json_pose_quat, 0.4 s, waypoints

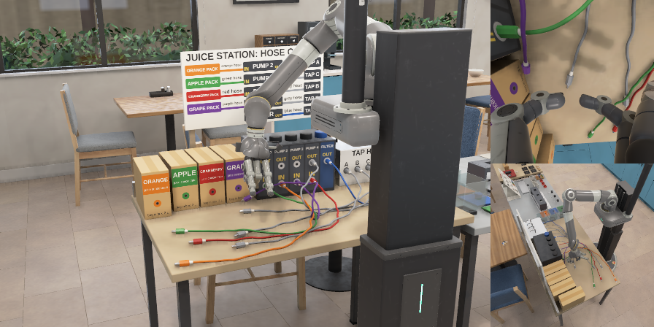R 490 241 901, -5 12 -99, -100 2 5, 22, tips 0 -24 158, 30 122 159, 0 21 160, -30 123 159. Base. Camera -1181 764 1508, 92 -28 -29, -30 -96 -2
{"arm": {"position": [0.490, 0.241, 0.901], "rotation": [0.025, -0.696, 0.715, 0.059], "gripper": 0.022, "thumb": [0.000, -0.024, 0.158], "index": [0.030, 0.122, 0.159], "middle": [0.000, 0.021, 0.160], "ring": [-0.030, 0.123, 0.159]}, "base": [0.000, 0.000, 0.000]}

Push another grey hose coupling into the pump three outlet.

{"arm": {"position": [0.489, 0.246, 0.897], "rotation": [0.028, -0.702, 0.709, 0.061], "thumb": [0.000, -0.023, 0.158], "index": [0.030, 0.125, 0.156], "middle": [0.000, 0.022, 0.160], "ring": [-0.030, 0.126, 0.156]}}
